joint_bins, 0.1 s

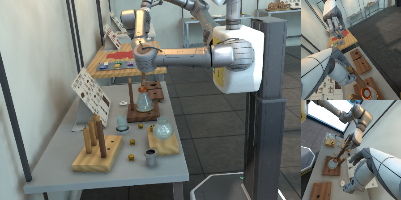R joints 28 110 -1 100 141 -84 -42, 462 -482 465, 0 0 -100, 45 89 0, 73, tips 11 6 134, 26 95 136, 7 95 136, -11 43 71. L joints 91 6 -45 86 89 -78 10, 495 -286 390, -17 -3 -98, -4 100 -3, 6, tips 16 -34 134, 17 -64 135, 7 -48 68, -11 -46 61. Torso joints 654. Base. Camera 456 1425 727, 1 -94 -35, -100 2 -7

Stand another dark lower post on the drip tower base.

128 128 128 128 128 128 128 180 128 128 128 128 128 128 128 128 128 128 128 128 126 123 123 126 123 133 128 0 128 128 128 128 128 128 128 128 128 128 128 128 128 128 128 128
